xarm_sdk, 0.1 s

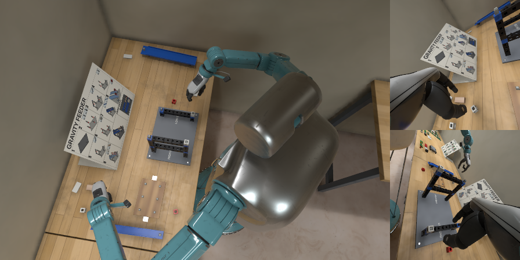R 410 -139 211, 0 0 -100, 25 97 0, 21, tips 15 22 125, 15 73 125, 6 43 74. L 416 425 180, 0 0 -100, -94 33 0, 21, tips 15 -21 124, 16 -72 126, 6 -43 74. Base. Camera 90 343 1282, 19 -31 -93, -78 -63 5
right.set_servo_cartesian([410.4, -139.2, 210.6, -180.0, 0.0, 165.4])
right.set_gripper_position(190)
right.move_thumb(15.4, 21.5, 124.5)
right.move_index(15.0, 72.7, 125.2)
right.move_middle(6.4, 43.2, 73.7)
left.set_servo_cartesian([415.7, 424.7, 180.2, -179.7, 0.0, -109.3])
left.set_gripper_position(189)
left.move_thumb(15.3, -21.3, 124.3)
left.move_index(15.6, -72.3, 125.7)
left.move_middle(6.3, -43.0, 74.3)
base.move(0.0, 0.0, 0.0)

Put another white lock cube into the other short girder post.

right.set_servo_cartesian([410.5, -139.3, 210.2, -179.9, 0.0, 165.4])
right.set_gripper_position(193)
right.move_thumb(15.5, 21.6, 124.6)
right.move_index(15.1, 73.2, 125.4)
right.move_middle(6.4, 43.3, 73.9)
left.set_servo_cartesian([418.1, 426.5, 166.2, -179.8, 0.0, -109.3])
left.set_gripper_position(191)
left.move_thumb(15.5, -20.8, 124.3)
left.move_index(15.5, -72.1, 125.7)
left.move_middle(6.2, -43.1, 74.0)
